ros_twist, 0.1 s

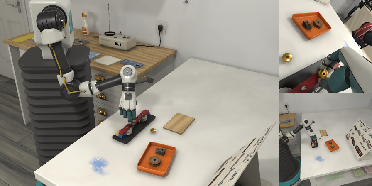R 380 -387 62, 0 0 -100, -4 -100 0, 18, tips 15 29 124, 24 62 126, 6 62 126, -10 43 56, -22 42 51. Base. Camera 364 -1542 825, 4 88 -47, 100 -4 1

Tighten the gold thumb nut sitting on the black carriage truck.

twist: {linear: {x: 0.000, y: 0.000, z: 0.000}, angular: {x: 0.00, y: 0.00, z: 0.00}}
gripper: {position: 0.022}
thumb: {thumb_x: -0.004, thumb_y: -0.025, thumb_z: 0.001}
index: {index_x: 0.002, index_y: 0.023, index_z: -0.003}
middle: {middle_x: 0.000, middle_y: 0.027, middle_z: 0.001}
ring: {ring_x: 0.000, ring_y: 0.000, ring_z: 0.000}
little: {little_x: 0.000, little_y: 0.000, little_z: 0.000}
cmd_vel: {linear: {x: 0.000, y: 0.000}, angular: {z: 0.00}}
